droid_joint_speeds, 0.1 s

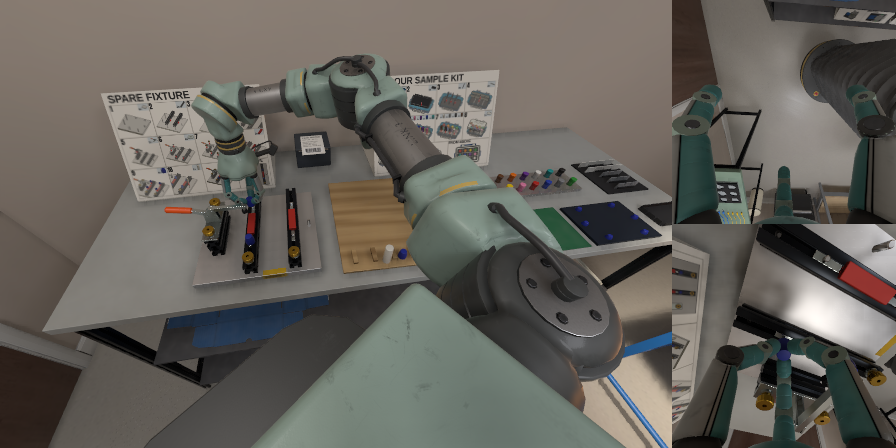R joints 98 30 -109 73 -107 93 52, 599 -219 92, 0 0 -100, -78 63 0, 13, tips 0 -13 146, 11 7 146, -14 8 146. L joints -2 128 24 125 -79 100 -79, 307 333 323, 0 0 -100, 0 -100 0, 142, tips 0 82 147, 71 -41 147, -71 -41 147. Torso joints 380. Base. Head -43 49. Camera 83 -52 552, 48 -45 -75, -68 -74 0

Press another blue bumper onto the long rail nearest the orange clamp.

[-0.06, 0.00, 0.00, -0.01, -0.02, -0.06, 0.02, 1.00, 0.000, 0.000, 0.000, 0.000, 0.000, 0.000, 0.000, 0.000, 0.000, 0.00, 0.00, 0.00, 0.00, 0.00, 0.00, 0.00, 0.00, 0.000, 0.000, 0.000, 0.000, 0.000, 0.000, 0.000, 0.000, 0.000, 0.000, 0.000, 0.000, 0.00, 0.00, 0.00]
